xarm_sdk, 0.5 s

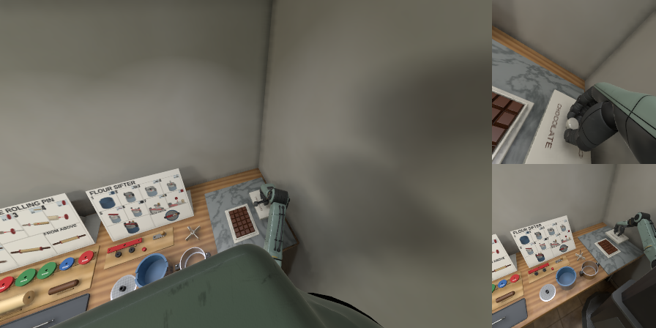R 350 484 70, 0 0 -100, 28 96 0, 19, tips 20 37 148, 30 76 150, 8 75 150, -13 51 68. Base. Head 67 47. Camera 61 74 915, 26 62 -74, 92 -38 0
arm.set_servo_cartesian([350.0, 484.3, 70.1, 179.9, 0.1, 163.6])
arm.set_gripper_position(140)
arm.move_thumb(20.0, 37.3, 148.5)
arm.move_index(30.4, 76.0, 150.2)
arm.move_middle(7.6, 74.8, 149.7)
arm.move_ring(-13.5, 51.0, 67.8)
base.move(0.0, 0.0, 0.0)
head.move(67.4, 47.5)

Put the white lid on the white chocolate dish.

arm.set_servo_cartesian([350.1, 484.5, 87.0, 179.9, 0.1, 163.6])
arm.set_gripper_position(33)
arm.move_thumb(21.9, 55.2, 143.5)
arm.move_index(28.9, 65.9, 147.1)
arm.move_middle(7.5, 67.1, 146.8)
arm.move_ring(-13.4, 50.7, 67.7)
head.move(67.3, 47.5)
